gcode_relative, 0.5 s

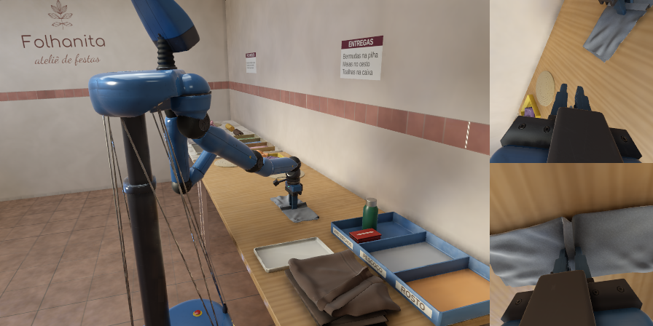R 606 90 14, 1 0 -100, -3 -100 0, 16. L 473 339 199, 76 -2 -65, -62 -32 -72, 18. Base. Camera -116 -1397 720, 29 92 -28, 95 -31 -4

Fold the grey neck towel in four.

T1 G91 G1 X0.7 Y-0.5 Z0.0 A0.1 B0.2 C0.0 S11.5
